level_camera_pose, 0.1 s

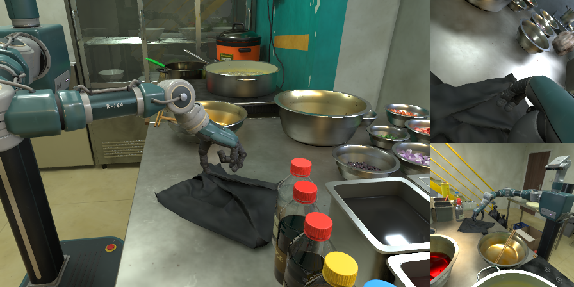R 11 375 660, 1 100 0, 96 -1 29, 50, tips 15 15 124, 24 80 125, 6 81 126, -10 40 66, -21 39 59. Camera 1253, 0 43 91, 100 0 0
R503594415501600500596499529050t500500500i500500500m500500500r500500500l500500500

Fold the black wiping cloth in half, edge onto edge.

R505598415501600501595499531042t500507500i500496500m500497499r500500499l500500499
